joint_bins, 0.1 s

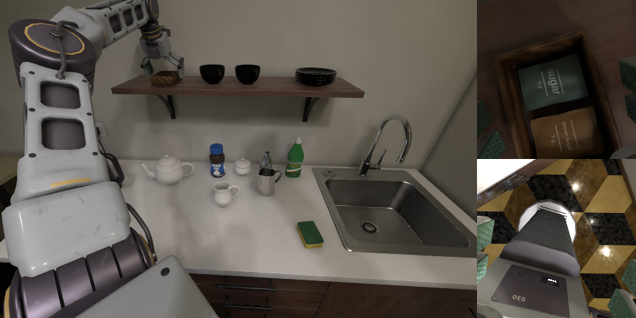R joints 146 17 -88 77 -38 115 -106, 353 8 676, 0 0 -100, 0 -100 0, 112. L joints -10 123 -4 43 122 -78 4, 449 902 500, 30 30 -91, 71 -71 0, 112. Torso joints 462. Camera 85 71 659, 56 63 -54, 75 -67 0

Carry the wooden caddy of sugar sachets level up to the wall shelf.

128 128 128 128 128 128 128 255 133 129 126 131 126 127 129 255 128
